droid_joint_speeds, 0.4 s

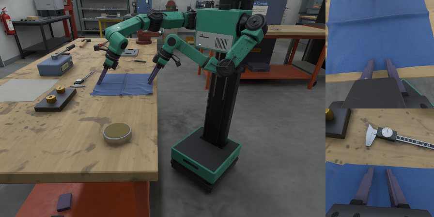R joints 95 24 -123 32 -87 59 57, 671 -315 896, 37 -35 -86, -69 -73 0, 30. L joints 35 -8 -54 94 17 -91 18, 482 -138 896, 36 -34 -87, -69 -72 0, 30. Torso joints 737. Camera 1148 578 1280, -64 -59 -49, -69 73 1

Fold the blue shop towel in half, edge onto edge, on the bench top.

[0.03, 0.01, -0.05, 0.09, -0.07, -0.04, 0.12, 0.82, 0.04, -0.04, 0.01, -0.07, 0.02, -0.03, 0.01, 0.83, -0.001]
